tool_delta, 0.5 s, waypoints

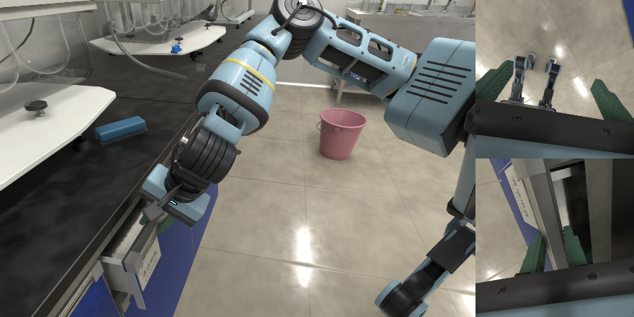R -156 395 360, -55 83 10, -82 -56 15, 26. L 251 86 161, 0 100 0, -57 0 82, 110. Camera 1111, 1 55 83, 100 -2 0

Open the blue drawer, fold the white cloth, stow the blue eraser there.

R498332390501499501474 L500500500
